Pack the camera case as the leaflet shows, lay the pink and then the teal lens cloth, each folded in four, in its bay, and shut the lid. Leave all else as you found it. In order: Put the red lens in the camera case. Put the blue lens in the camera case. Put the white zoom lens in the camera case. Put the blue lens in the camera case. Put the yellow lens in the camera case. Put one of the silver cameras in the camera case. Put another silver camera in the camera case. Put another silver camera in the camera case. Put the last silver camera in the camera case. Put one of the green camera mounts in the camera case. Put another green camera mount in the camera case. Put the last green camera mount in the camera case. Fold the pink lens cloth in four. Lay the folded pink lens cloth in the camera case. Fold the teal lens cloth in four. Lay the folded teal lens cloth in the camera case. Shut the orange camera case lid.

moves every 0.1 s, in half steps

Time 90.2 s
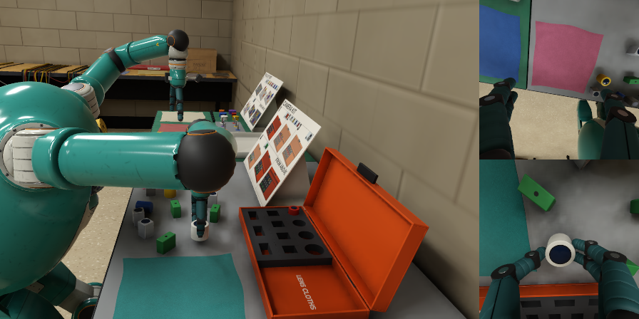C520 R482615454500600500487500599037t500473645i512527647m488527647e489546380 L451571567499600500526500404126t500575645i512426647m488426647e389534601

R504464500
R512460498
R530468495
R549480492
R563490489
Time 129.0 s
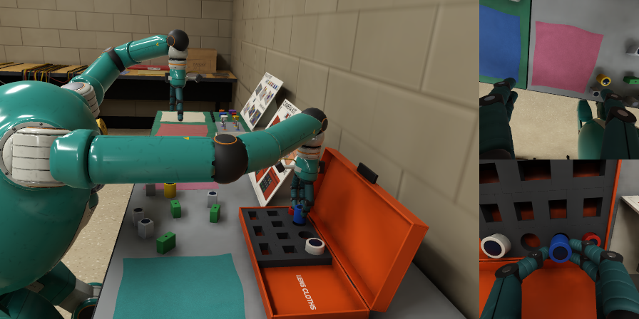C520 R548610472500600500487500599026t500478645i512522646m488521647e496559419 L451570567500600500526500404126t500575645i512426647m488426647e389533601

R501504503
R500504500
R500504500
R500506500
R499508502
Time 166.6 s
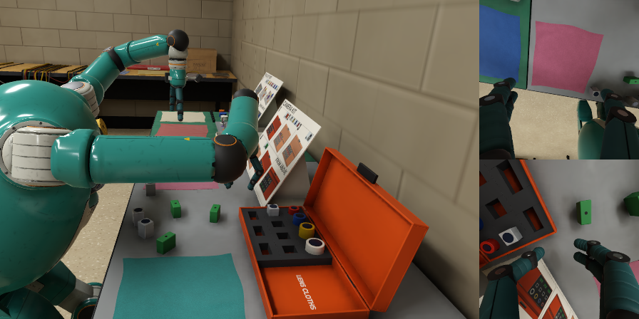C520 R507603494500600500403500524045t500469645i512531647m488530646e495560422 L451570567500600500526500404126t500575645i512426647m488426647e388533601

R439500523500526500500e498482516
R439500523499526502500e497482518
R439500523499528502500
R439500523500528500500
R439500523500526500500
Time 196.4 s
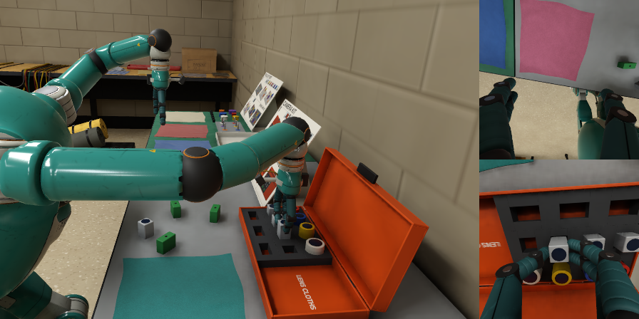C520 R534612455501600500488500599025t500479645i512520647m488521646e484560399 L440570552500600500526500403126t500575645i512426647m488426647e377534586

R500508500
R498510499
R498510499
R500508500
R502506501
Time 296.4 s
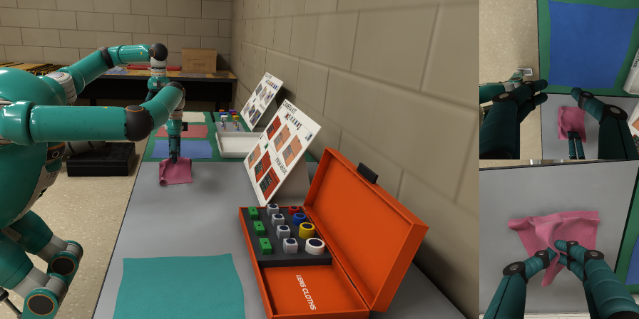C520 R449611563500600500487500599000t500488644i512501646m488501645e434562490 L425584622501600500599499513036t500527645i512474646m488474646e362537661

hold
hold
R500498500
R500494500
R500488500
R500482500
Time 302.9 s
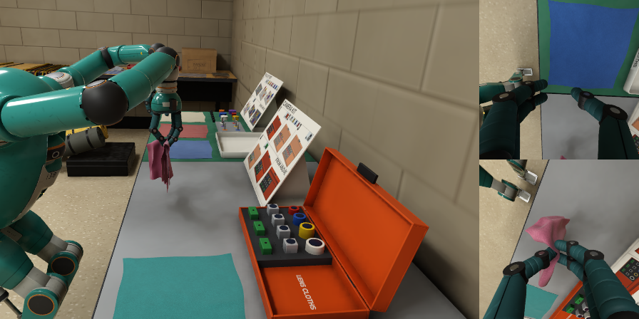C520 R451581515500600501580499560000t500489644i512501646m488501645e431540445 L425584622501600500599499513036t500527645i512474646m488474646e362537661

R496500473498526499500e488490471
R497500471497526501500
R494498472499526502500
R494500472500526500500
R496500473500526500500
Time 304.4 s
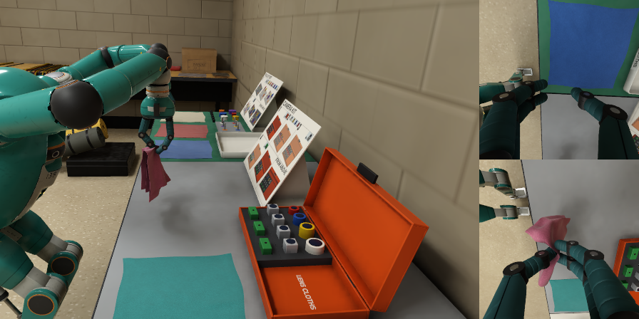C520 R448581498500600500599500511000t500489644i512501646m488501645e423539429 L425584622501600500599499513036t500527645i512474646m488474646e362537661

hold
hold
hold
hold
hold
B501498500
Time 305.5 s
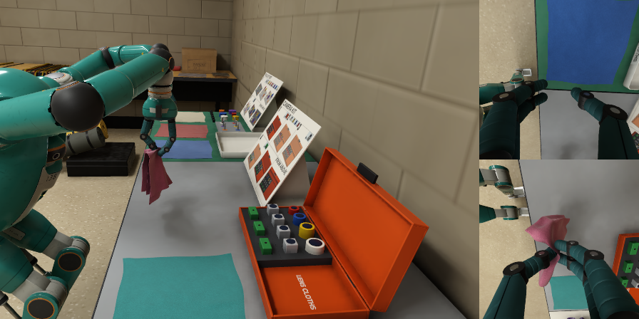C520 R451581493500600500599500511000t500489644i512501646m488501645e426538424 L428584617501600500599499513036t500527645i512474646m488474646e364537656

B508480501
B509477501
B510474501
B511472500
B512470500
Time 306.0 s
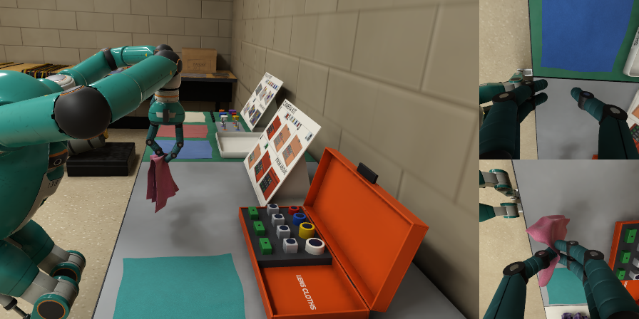C520 R458581481500600500599500511000t500489644i512501646m488501645e433538412 L434584605501600500599499514036t500527645i512474646m488474646e371537643

B513468501
B514467502
B514465501
R500500500 B514464501
B515463501
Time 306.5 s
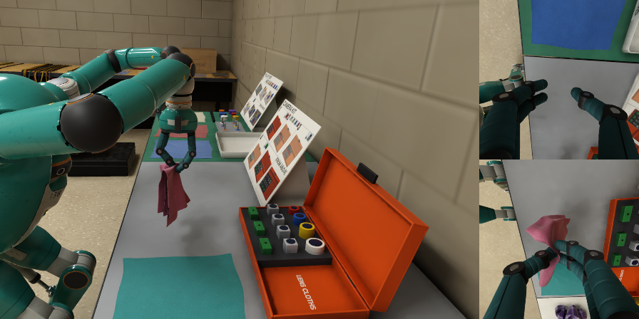C520 R467581465500600500599500511000t500489644i512501646m488501645e443538395 L443585589501600500599499514036t500527645i512474646m488474646e380537625

B515462501
B515461501
B516462501
B516462501
B515462501
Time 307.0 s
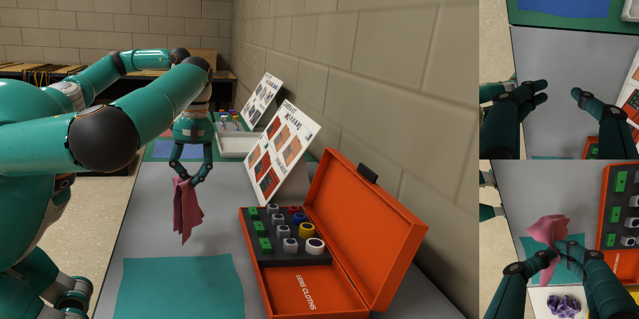C520 R479581444500600500599500512000t500489644i512501646m488501645e455538375 L455584568501600500599499514036t500527645i512474646m488474646e391537606

B514463502
B514464502
B514465501
B514466500
B513468501
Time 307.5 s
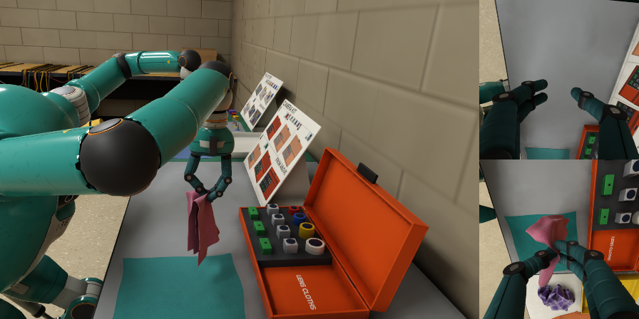C520 R490581426500600500599500512000t500489644i512501646m488501645e466538357 L465584549501600500599499515036t500527645i512474646m488474646e401537587

B512470501
B511473501
B510475501
B509477501
B508480500
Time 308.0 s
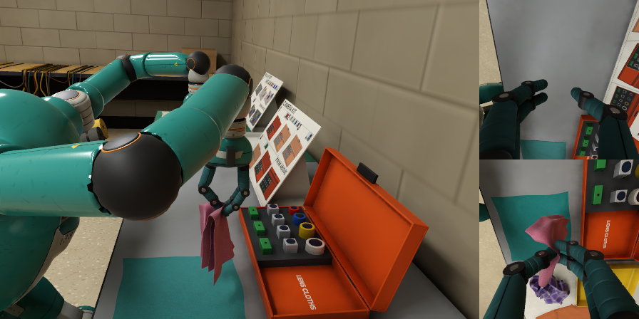C520 R497581413500600500599500513000t500489644i512501646m488501645e474538343 L471584537501600500599499515036t500527645i512474646m488474646e408537573

B507483500
B506485501
B504488501
B503492500
B502495500
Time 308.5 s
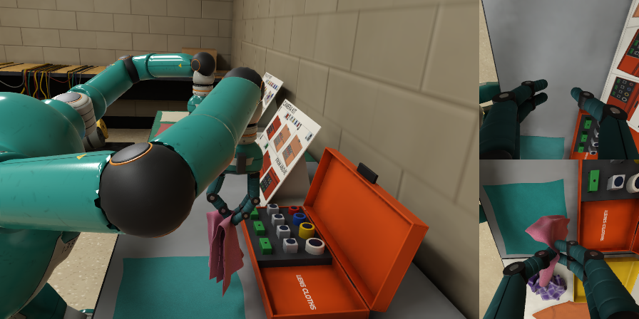C520 R502581405500600500599500513000t500489644i512501646m488501645e478538336 L476584529501600500599499515036t500527645i512474646m488474646e412537566

hold
hold
hold
hold
hold
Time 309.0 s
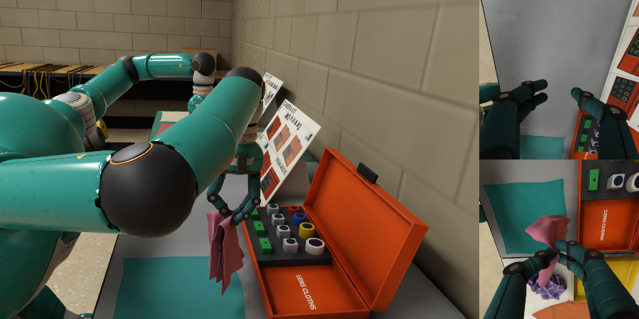C520 R502581405500600500599500513000t500489644i512501646m488501645e479538336 L476584529501600500599499515036t500527645i512474646m488474646e412537566

hold
hold
hold
hold
hold
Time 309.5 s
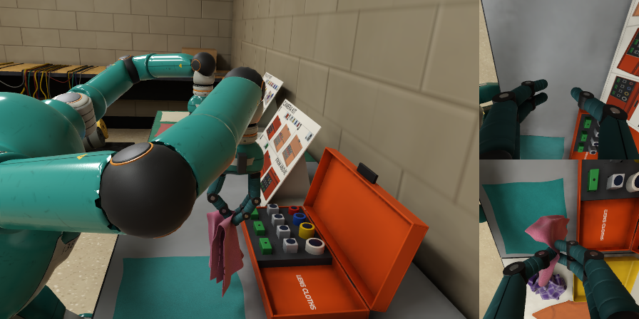C520 R502581405500600500599500513000t500489644i512501646m488501645e479538336 L476584528501600500599499515036t500527645i512474646m488474646e412537566

hold
hold
hold
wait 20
R502502501
R504504501
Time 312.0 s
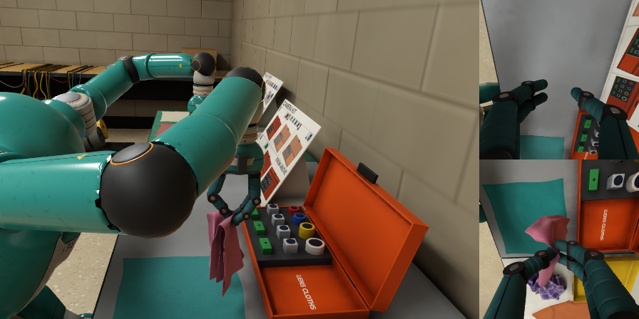C520 R502581405500600500599500513000t500489644i512501646m488501645e479539336 L476584528501600500599499515036t500527645i512474646m488474646e412537566

R506508500
R508510501
R510512502
R513514501
R517518500
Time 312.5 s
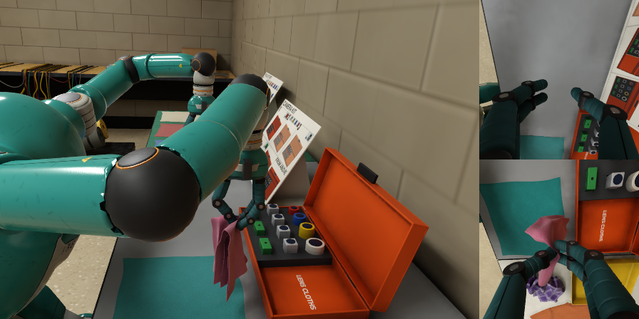C520 R504583405500600500599500513000t500489644i512501646m488501645e479540336 L476584528501600500599499515036t500527645i512474646m488474646e412537566

R519520501
R522524504
R525526503
R526526504
R529526503
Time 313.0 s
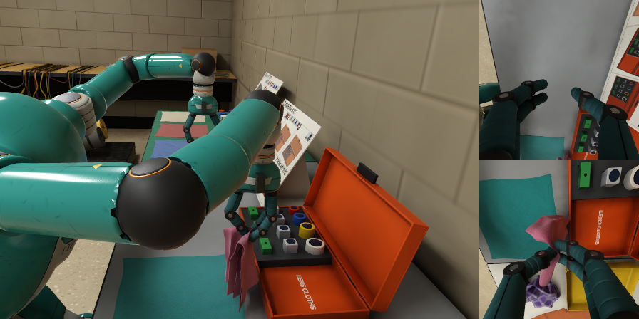C520 R511590406499600500599501513000t500489644i512501646m488501645e481544338 L476584528501600500599499515036t500527645i512474646m488474646e412537566

R531524504
R533520505
R535518505
R535518505
R535520505
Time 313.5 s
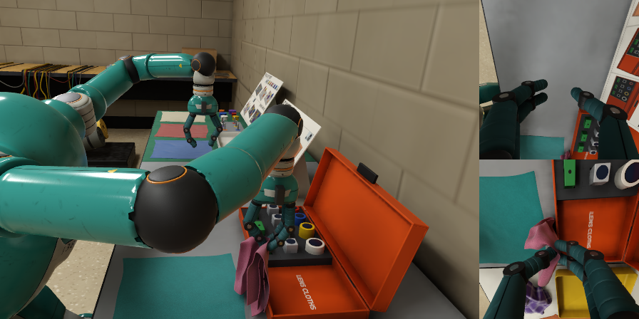C520 R520596407499600500599501513000t500489644i512501646m488501645e484547343 L476584528501600500599499515036t500527645i512474646m488474646e412537566

R533520505
R531522504
R533522505
R533524505e509506521
R531524504
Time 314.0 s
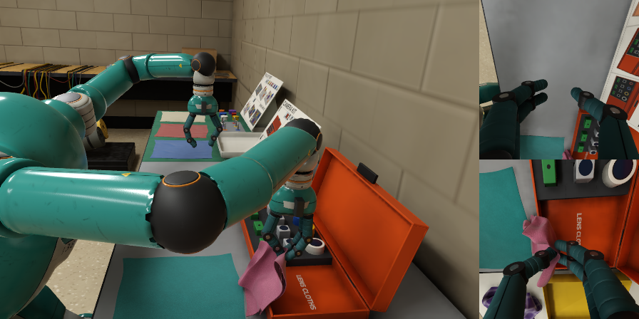C520 R530602408499600500599501513000t500489644i512501646m488501645e487550348 L476584528501600500599499515036t500527645i512474646m488474646e412537566

R531524504
R531524504
R531524504
R531524504
R533524505
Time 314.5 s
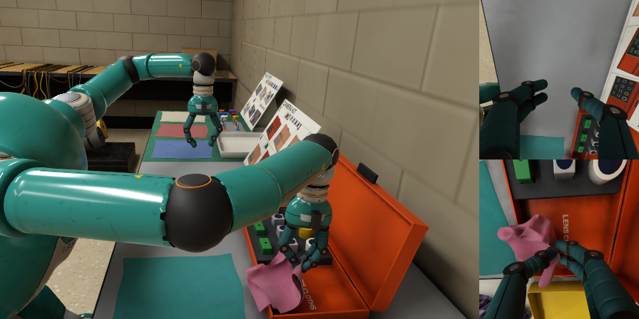C520 R537608409499600500599501513000t500489644i512501646m488501645e489554354 L476584528501600500599499515036t500527645i512474646m488474646e412537566

R533522505
R531522504
R530520506
R528518505
R526516504499500497500
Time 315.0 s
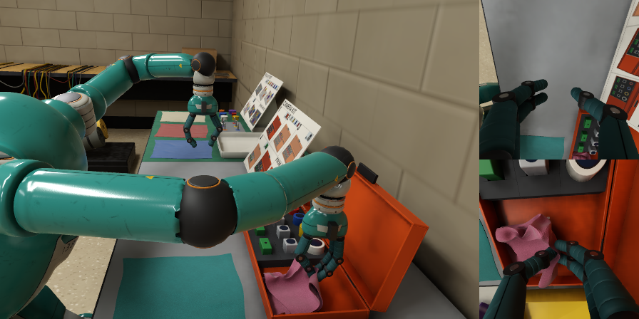C520 R547615411499600500599501513000t500489644i512501646m488501645e491558362 L476584528501600500599499515036t500527645i512474646m488474646e412537566

R523514503
R518510503
R514508502
R512506503
R508504501
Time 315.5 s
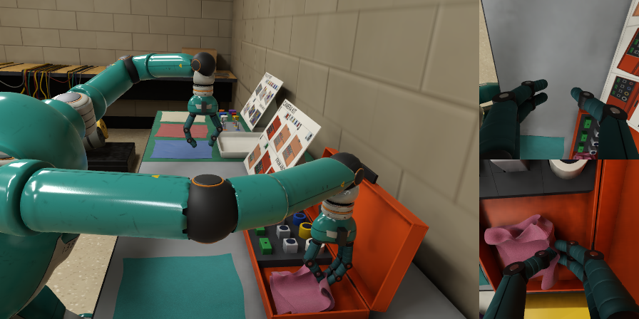C520 R552618411500600500599500513000t500489644i512501646m488501645e491559367 L476584528501600500599499515036t500527645i512474646m488474646e412537566

R506504500
hold
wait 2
Rt500517492i500488493m500490494
R502500501t500507496i500500497m500501498
R504500501t500495500i500513500m500513501
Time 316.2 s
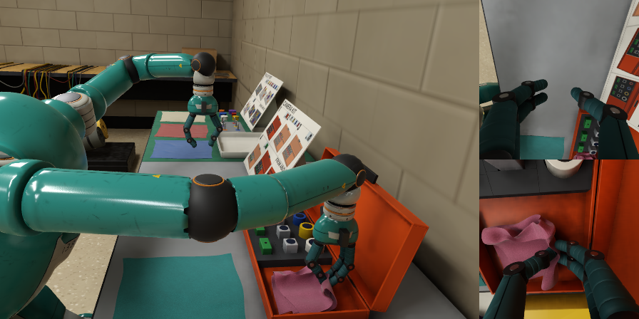C520 R553618411500600500599500513000t500489644i512502646m488502645e491560369 L476584528501600500599499515036t500527645i512474646m488474646e412537566

R506500502t500491501i500517501m500517501
R506502500t500489503i500517502m500517502
R504502500t500493502i500510501m500510501
R504502501i500503500m500504500
hold
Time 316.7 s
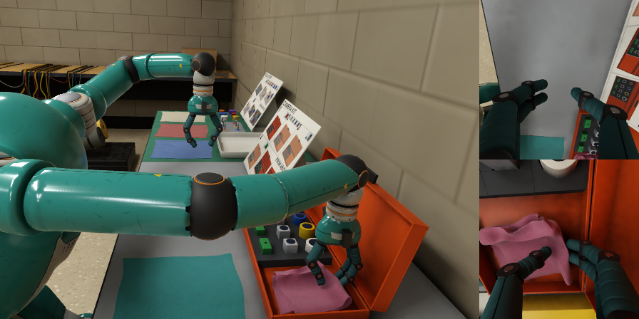C520 R554619411500600500599500513023t500479646i512520647m488520647e491560371 L476584528501600500599499515036t500527645i512474646m488474646e412537566

R502500501
Rt500501499
hold
hold
R498492499
R498482499
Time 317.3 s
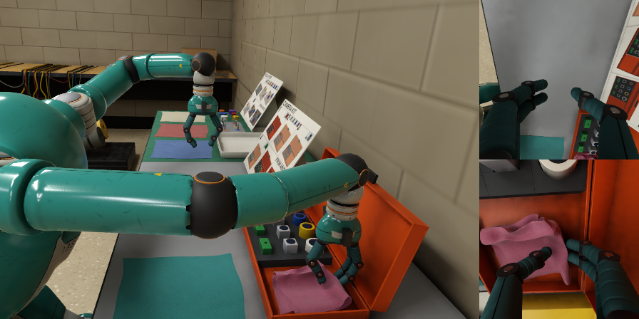C520 R554618411500600500599500513022t500480645i512519647m488519646e491560371 L476584528501600500599499515036t500527645i512474646m488474646e412537566

R498476499
R497474501
R497476501
R498480499
R500488500
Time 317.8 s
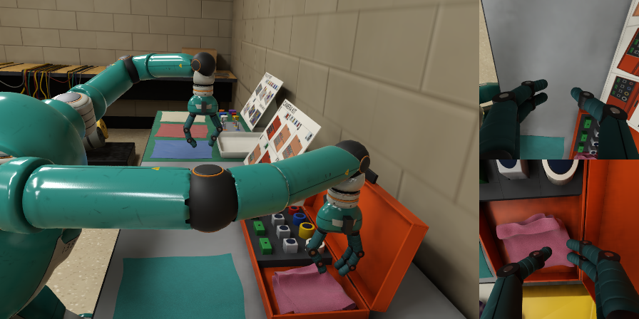C520 R553612412500600500599500513022t500480645i512519647m488519646e491557370 L476584528501600500599499515036t500527645i512474646m488474646e412537566

R500496500
hold
hold
R501496498t500495500i500505500m500505500 L500500496
R501490498t500493500i500507500m500507500 L500502489
R498482499 L500504478
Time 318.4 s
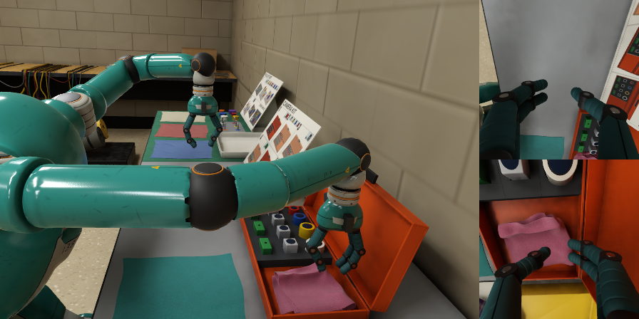C520 R554610411500600500599500513029t500477645i512522647m488523646e491556370 L476585527501600500599499515036t500527645i512474646m488474646e413537566

R496476499e501480498 L499506470
R493472497 L497506460
R483472495 L498506452
R466482488 L498510441
R451492482 L498512430
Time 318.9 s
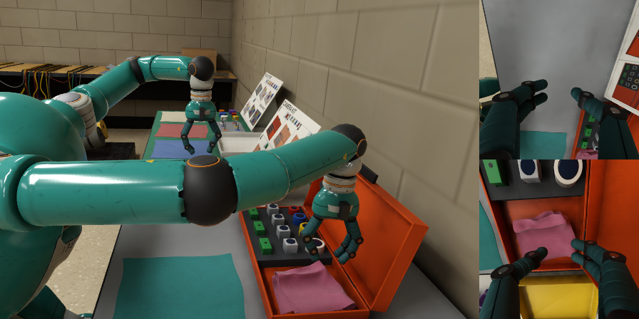C520 R549604410501600499599499513036t500473645i512526647m488526646e490552364 L476587515501600500599499515036t500527645i512474646m488474646e419537564

R442498479 L497512421
R436498476501500503500 L496512419500502500500
R434500476 L496512419e558494469
R432500475e479490440 L498514419e560492464
R432500475 L497514417
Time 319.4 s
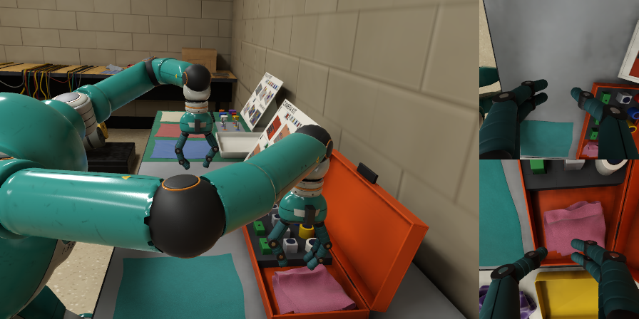C520 R531603404500600500599500513036t500473645i512526647m488526646e485551345 L475590493501600500599499515036t500527645i512474646m488474646e435536556

R434498478 L496514419
R434500478 L498514419
R434500476 L499512418499502502500
R434500476 L497512417
R434498476 L496514419e553496437
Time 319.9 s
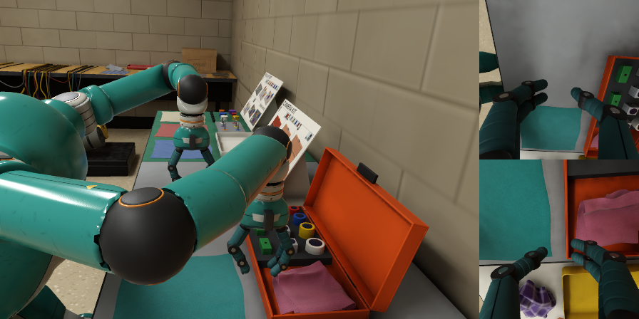C520 R513603397500600500599500513036t500473645i512526647m488526646e478549331 L474594470500600500599500514036t500527645i512474646m488474646e453537541

R434498476 L498514419e548494433
R434498478e468484461 L498514419
R434500478 L496512419
R434500476 L496512419
R434500476 L497514417
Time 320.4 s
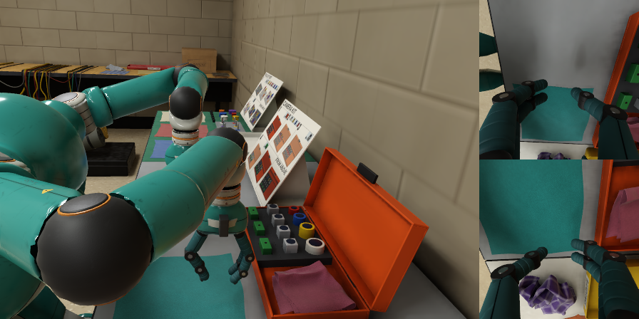C520 R496603391500600500599500513036t500473645i512526647m488526646e469546320 L473597449500600500599500514036t500527645i512474646m488474646e466537521

R436500476 L498514419
R442502479 L498518430500502500500
R449508482 L497524443
R468518489 L498532462
R484528496 L499540482
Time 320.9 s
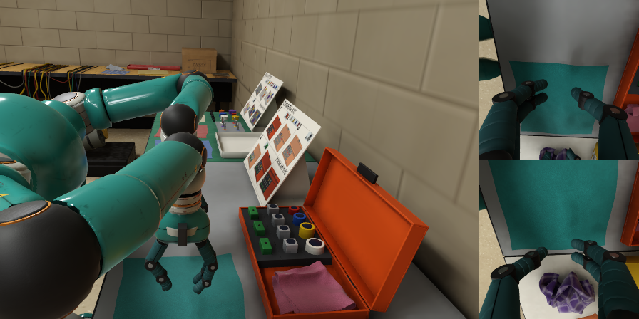C520 R480605385500600500599500513036t500473645i512526647m488526646e461545313 L472604430500600501599500513036t500527645i512474646m488474646e472540503

R494530500 L501538496
R498526499 L500532500
R498520499 L500524500
R500512500 L500514500
L500506500
